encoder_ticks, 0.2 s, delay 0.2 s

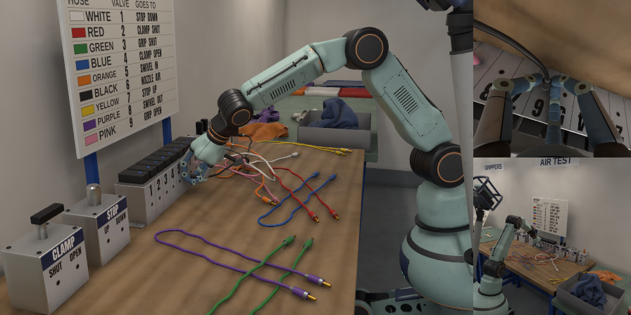R joints -22 19 88 -39 36 -32, 628 168 46, 56 -9 -83, 18 98 1, 13, tips 0 -26 145, 9 1 146, -2 8 145. Torso joints 73. Base. Camera 179 1203 461, 28 -91 -30, -96 -29 -1
1793,2269,3048,1608,2454,1687,13,0,-26,145,9,1,146,-2,8,145,73,0,0,2048

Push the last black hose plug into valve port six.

1793,2271,3043,1610,2457,1684,34,0,-34,147,10,6,147,-24,16,153,73,0,0,2048
